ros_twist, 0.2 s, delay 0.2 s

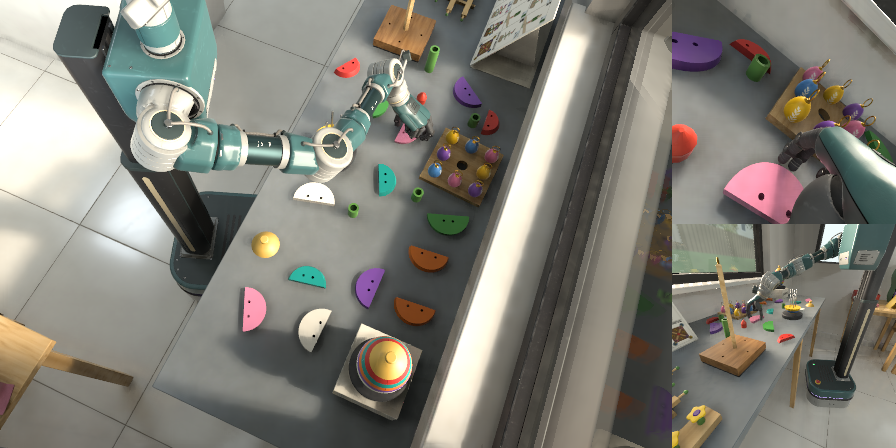R 597 163 818, -2 1 -100, 92 -40 -2, 66, tips 15 6 124, 24 87 125, 6 87 125, -10 40 66, -21 39 59. Base. Camera 384 -652 2061, 1 38 -93, 100 6 4

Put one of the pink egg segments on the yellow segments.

twist: {linear: {x: 0.000, y: 0.000, z: 0.000}, angular: {x: 0.00, y: 0.00, z: 0.00}}
gripper: {position: 0.059}
thumb: {thumb_x: -0.001, thumb_y: 0.029, thumb_z: 0.000}
index: {index_x: 0.000, index_y: -0.028, index_z: 0.000}
middle: {middle_x: 0.000, middle_y: -0.031, middle_z: 0.000}
ring: {ring_x: 0.000, ring_y: 0.000, ring_z: 0.000}
little: {little_x: 0.000, little_y: 0.000, little_z: 0.000}
cmd_vel: {linear: {x: 0.000, y: 0.000}, angular: {z: 0.00}}
